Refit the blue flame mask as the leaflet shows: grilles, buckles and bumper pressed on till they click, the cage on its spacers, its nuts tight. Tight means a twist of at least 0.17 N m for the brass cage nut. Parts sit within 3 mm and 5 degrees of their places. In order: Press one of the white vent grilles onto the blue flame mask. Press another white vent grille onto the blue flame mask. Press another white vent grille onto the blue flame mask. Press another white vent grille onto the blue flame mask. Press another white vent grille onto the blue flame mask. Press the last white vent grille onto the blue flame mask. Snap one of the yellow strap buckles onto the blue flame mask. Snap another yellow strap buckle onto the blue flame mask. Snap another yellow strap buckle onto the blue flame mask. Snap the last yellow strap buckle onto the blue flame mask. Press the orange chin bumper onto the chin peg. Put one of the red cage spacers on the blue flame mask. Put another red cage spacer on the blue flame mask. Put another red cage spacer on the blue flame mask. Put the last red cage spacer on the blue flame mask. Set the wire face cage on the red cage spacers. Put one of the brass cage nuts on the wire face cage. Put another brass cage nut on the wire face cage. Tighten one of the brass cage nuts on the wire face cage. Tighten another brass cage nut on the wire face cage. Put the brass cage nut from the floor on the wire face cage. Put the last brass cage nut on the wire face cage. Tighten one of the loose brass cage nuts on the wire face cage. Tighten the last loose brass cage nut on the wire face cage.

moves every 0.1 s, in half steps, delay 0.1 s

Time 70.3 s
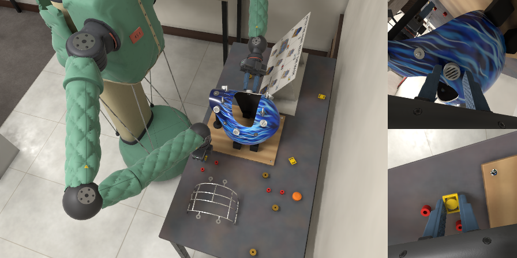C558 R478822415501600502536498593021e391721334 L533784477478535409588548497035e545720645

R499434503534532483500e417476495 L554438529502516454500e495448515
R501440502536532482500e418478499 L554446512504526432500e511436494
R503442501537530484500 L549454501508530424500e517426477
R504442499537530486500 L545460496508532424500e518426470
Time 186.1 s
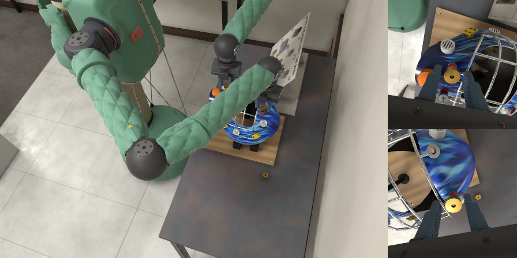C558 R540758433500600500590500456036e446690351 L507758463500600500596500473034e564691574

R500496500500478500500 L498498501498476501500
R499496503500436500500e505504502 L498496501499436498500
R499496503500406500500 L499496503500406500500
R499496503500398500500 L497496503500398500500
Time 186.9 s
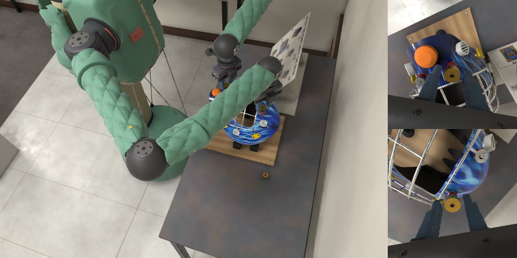C558 R541758433500600500586500551034e446691351 L507758463500600500575500566034e564691574

R499496503500398500500 L499496503500398500500
R499496503500396500500e508508503 L499496503499396498500
R499498503500398500500 L497498503499398498500
R499496503500394500500e508510503 L499498503500394500500
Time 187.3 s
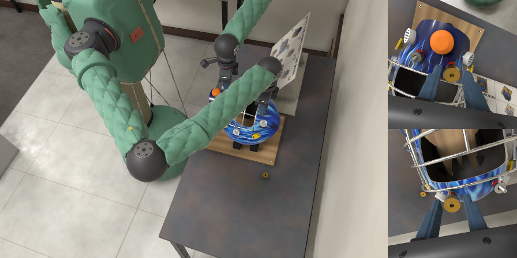C558 R541758433500600500527500596034e445692351 L507758463500600500508500600034e564690574

R499496503500396500500 L499498503498396501500
R499496503499398498500e508508503 L499496503498398501500e499498503
R499498503499396498500 L497496503500396500500
R497496503498396501500 L499496503500396500500
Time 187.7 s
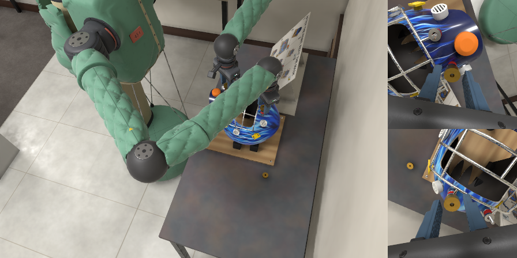C558 R541758433500600501460499592034e445693351 L507758463500600500443500582034e564689574

R497496503498396501500e511506507 L498498501500396500500
R500496504500396500500 L499498503500396500500e499500498
R499496503500396500500 L499496503499396498500
R499498503500396500500 L499496503499396498500
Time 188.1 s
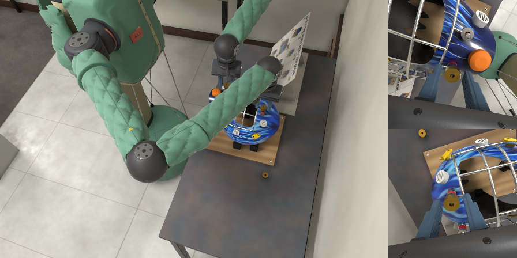C558 R540758433500600500407500536034e445693351 L507758463500600501402500519034e564688574

R499498503500398500500e508510503 L499498503500398500500e500500500
R501496502499396498500 L499498503500396500500
R499496503499398498500 L499496503500398500500
R497498503500396500500e505508502 L499498503500396500500
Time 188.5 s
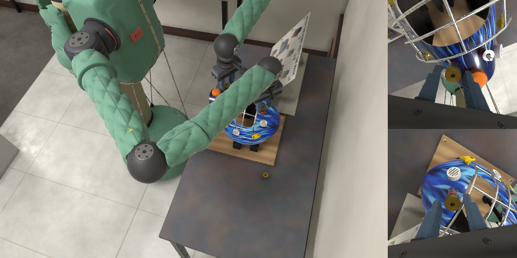C558 R540758433500600500412500452034e445694351 L507758463500600500423500437034e563686574

R499496503500398500500 L499498503500398500500e500498500
R499496503500396500500 L499496503500396500500
R499496503500398500500 L499494503500398500500
R499498503500398500500e508510503 L499498503500398500500e500498500
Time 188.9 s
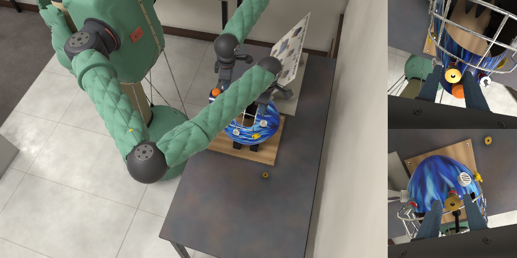C558 R540758433500600500472500404034e445694350 L507758463500600500490500400034e563685574

R499498503499420498500 L499498503500420500500
R498496505499462498500 L498496501500462500500
L497498503500490500500
hold
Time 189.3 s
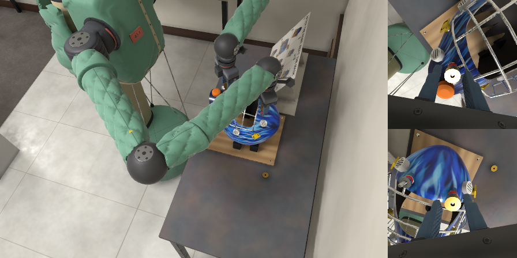C558 R540758433500600500526500404034e445695350 L507758463499600500544500410034e563683574

R501498502498500501466 L499498503500500500466
hold
L499498503
hold
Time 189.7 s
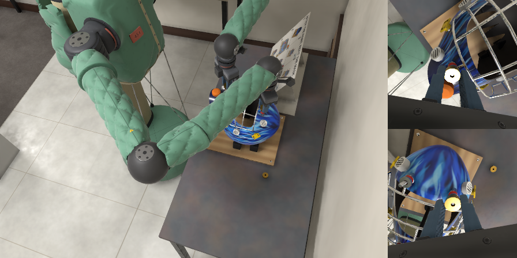C558 R541758433500600500527500404023e445695351 L507758463499600500544501410023e563683573

R497498503500524500500 L499498503500524500500
R497498503500564500500e505506502 L499498503500566500500
R498498505500594500500 L499498503500594500500
R498498505500604500500e508504503 L497498503500602500500e503514501
